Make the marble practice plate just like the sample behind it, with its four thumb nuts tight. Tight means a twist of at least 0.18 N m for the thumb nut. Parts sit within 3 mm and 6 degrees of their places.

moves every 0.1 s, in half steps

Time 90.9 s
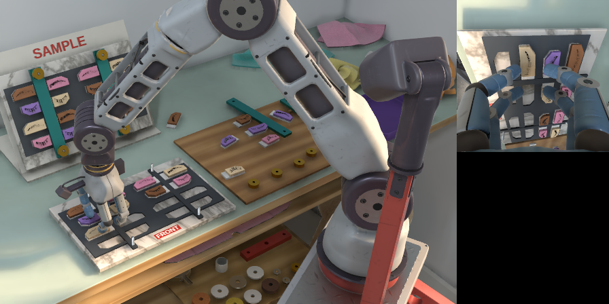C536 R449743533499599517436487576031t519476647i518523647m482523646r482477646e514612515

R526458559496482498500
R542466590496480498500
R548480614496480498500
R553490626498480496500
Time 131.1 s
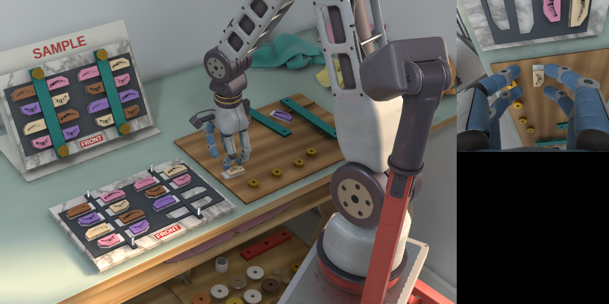C536 R514738582505600505448499585032t518476647i518524647m482524647r482476647e549599538

R542520552498504496500
R521512529
hold
R500500500
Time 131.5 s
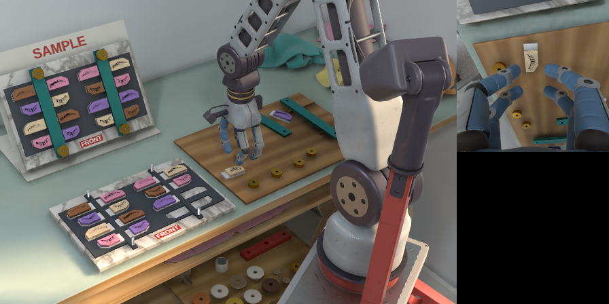C536 R520741589506600503449500586032t518476647i518524647m482524647r482476647e549601544

hold
hold
hold
R498524498500498500500
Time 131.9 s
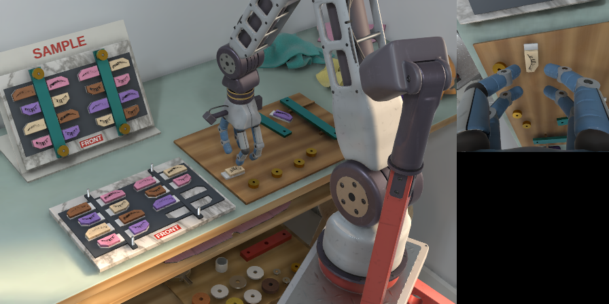C536 R520741589506600504449500586032t518476647i518524647m482524647r482476647e549601544

R498546498500496500500
R498552498500496500500
R500538500t500502500i500498500m500498500r500502500
R500526500t500506500i500495500m500495500r500506500
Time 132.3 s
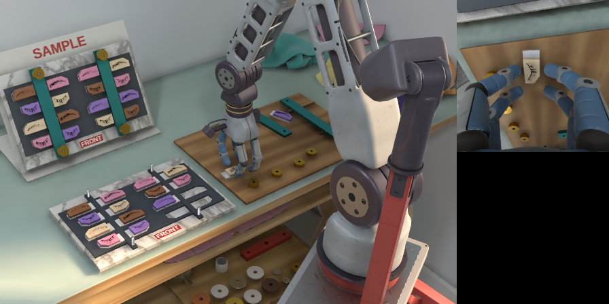C536 R519750589506600504447500585030t518477647i518523647m482523647r482477647e544605549

R502516500i500495500m500495500
Rt500505500i500495500m500495500r500505500
R502502500t500503499i500496499m500496499r500504499
Rt500506498i500491497m500492497r500508497
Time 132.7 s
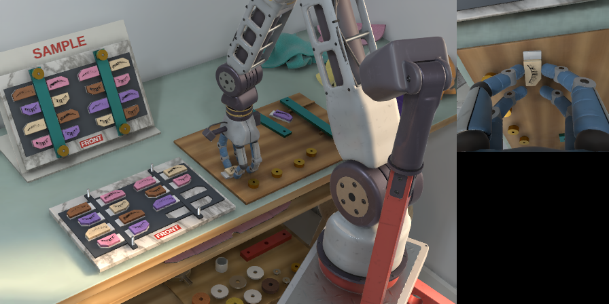C536 R520751589506600504447500585021t518482647i518519647m482517646r482484646e544606551

Rt500508497i500487496m500489496r500511496
Ri500488496m500492497
R500496500t500509497i500487496m500494498r500506498
R500488498i500488496
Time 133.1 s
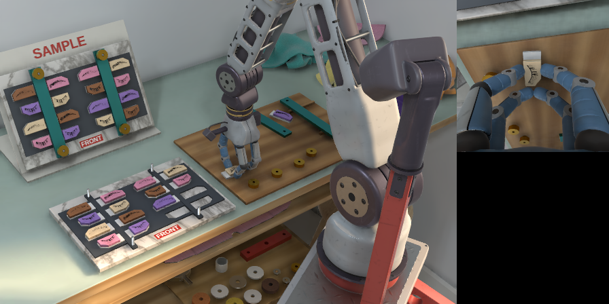C536 R520751589506600504447500585019t518483646i518518646m482508643r482493643e544606551

R496476496500488500500
R492466490500470500500m500499500r500501500
R487458482500444500500
R481452473502420498500t500507497i500489496m500501500r500499500
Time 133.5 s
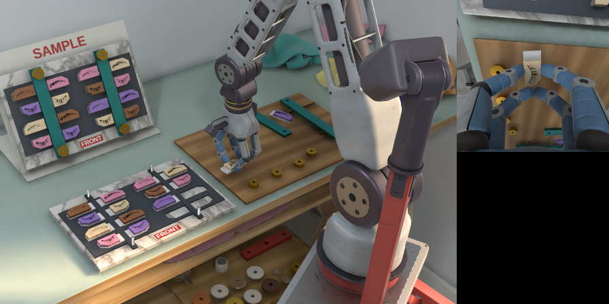C536 R518744586505600505427500568019t518483646i518518646m482508643r482493643e547602545

R473456463502404498500t500507498i500490497m500501501
R466464455502398500500i500491497r500499500
R462478451500398500500i500489496r500501500
R458486448500396500500r500501500
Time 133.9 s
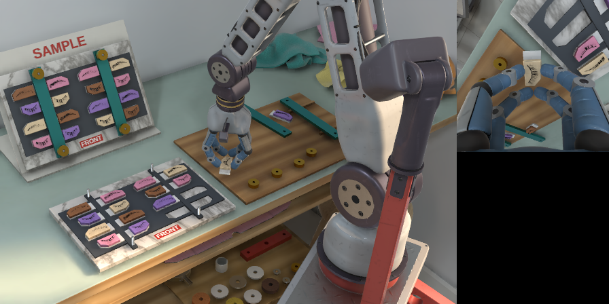C536 R511737578500600509400500504019t518482647i518518646m482509644r482493643e550598535

R456494446502396500500t500506498i500491497m500501500r500499501
R458494446502398500500t500505498i500493498m500503500r500497501
R456498446500398500500i500495499m500504501r500496502
R454498446500398502500t500504498r500496501
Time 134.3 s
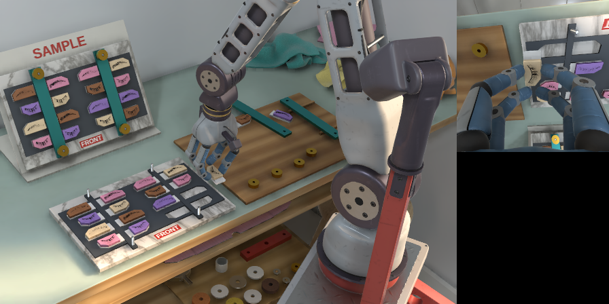C536 R501737566494600508422501437020t518482647i518518647m482512644r482490645e549597529

R456500446500396502500t500506498i500492497m500499500r500499500
R460502446500396502500t500507498i500489496m500497499r500503499
R460504448500396502500t500508497i500487495m500495498r500505498
R460506448500398502500t500509497r500505498
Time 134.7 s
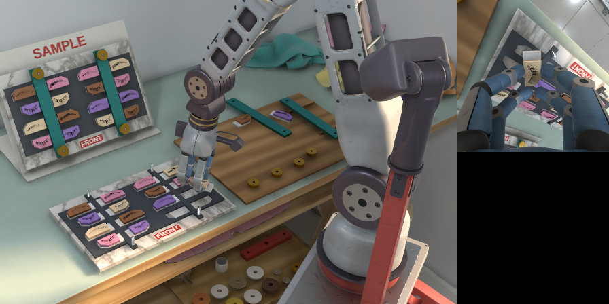C536 R494737557490599503475501403019t518482647i518518646m482510644r482492644e546597526

R458512448498398502500t500508497i500488496r500503499
R458520448498396502500i500489496r500501500
R464522453498406502500m500500501r500499500
R475518463498426502500t500507498i500490497
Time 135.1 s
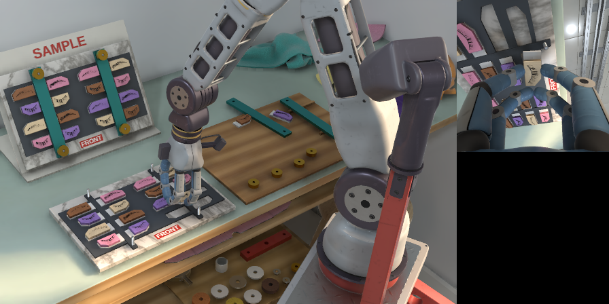C536 R485741545489599494548500413019t518483646i518518646m482509644r482493643e539599526

R483512479498454502500m500501500r500499500
R492506490498478502500t500506498i500491497m500501500r500499501
Ri500492497m500502500r500498501
Rt500505498i500493498m500503501r500497501
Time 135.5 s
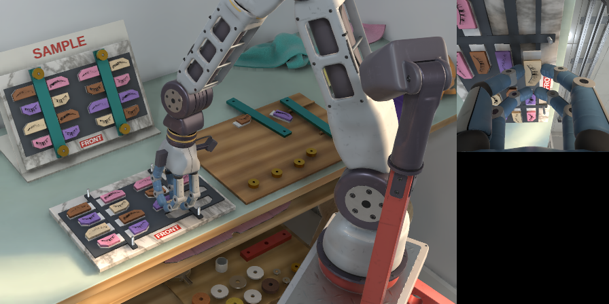C536 R483742543490599492561500421020t518482647i518518647m482510644r482492644e537601526

hold
R502502500i500492497m500501500r500499500
R502514500504500502500t500507497i500489496m500497499r500503499
R502528500506500502500t500509497i500487495m500495498r500505498
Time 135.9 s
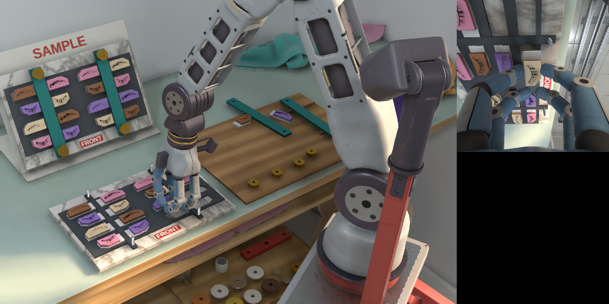C536 R484744543489599493561502421019t518482646i518518646m482510644r482491644e536601527

R502534500t500511496i500485494m500493497r500507497
R500530502502502500500
R500518504t500510497i500486495m500497499r500503499
R502508504t500509497i500487496m500498500r500502500
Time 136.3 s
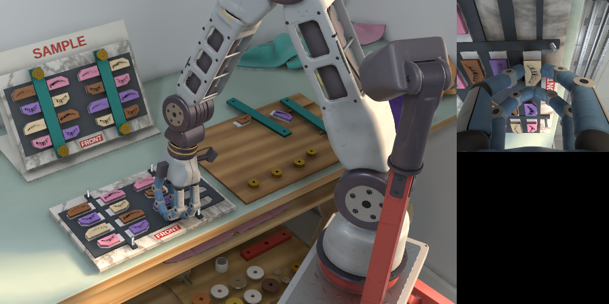C536 R484749544489599495560503420019t518483647i518518646m482507643r482494643e532603528

R504502506m500499500r500501500
R506500506t500506498i500491497r500501500
Rt500502499i500497499m500500499r500500499
Rt500499500i500500499
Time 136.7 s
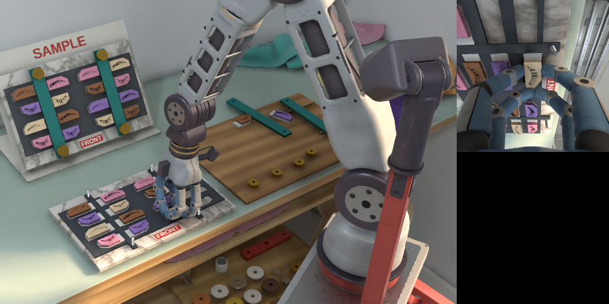C536 R484749544489599495560503420020t518483647i518518647m482508643r482494643e532603529

Ri500500499m500501500r500499500
Rt500499500i500501500
Rt500499500m500501500r500498500
Rt500497500i500503500m500503500r500496500
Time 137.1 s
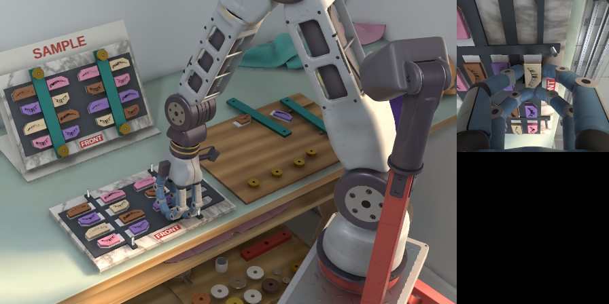C536 R485749545489599495560503420024t518480647i518520646m482509643r482493643e532603529

Rt500497500i500503500m500504500r500495500
Ri500502500r500495501
Ri500499500r500496501
R500500500502500502500i500499500r500497501
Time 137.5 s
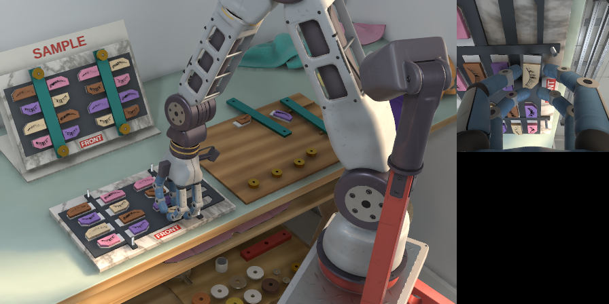C536 R485749545489599495560503420028t518478647i518522646m482512643r482488643e532603529

R502500500512502506500
R502498500520502509500
R498496500516502507500
R494498504r500501500
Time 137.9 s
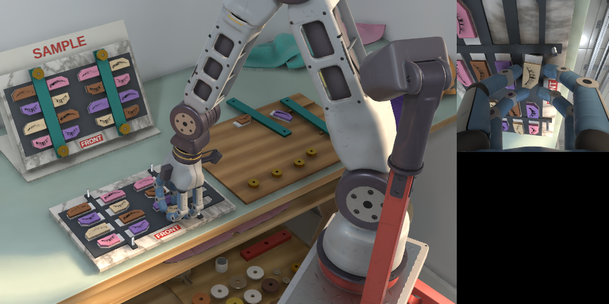C536 R484748545484599505559514420028t518478647i518521646m482513643r482486643e533602526

R490500510502500502500
R490500510m500503501r500498501
R496494504m500505502r500495502
R500490498
